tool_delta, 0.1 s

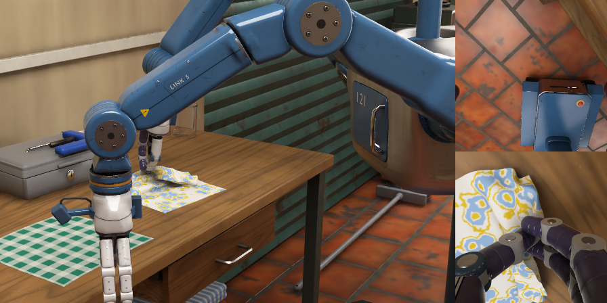R -172 507 1559, -17 98 14, -35 -19 92, 0, tips 0 -4 146, 12 -1 146, -12 2 147. L -160 497 964, 0 100 0, -22 0 98, 126, tips 0 75 145, 12 -74 147, -12 -74 147. Camera 567, 0 29 96, 100 -1 0

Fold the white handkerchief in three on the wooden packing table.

R502503503502499483501t500509495i500494497m500492496 L500500500500500500500
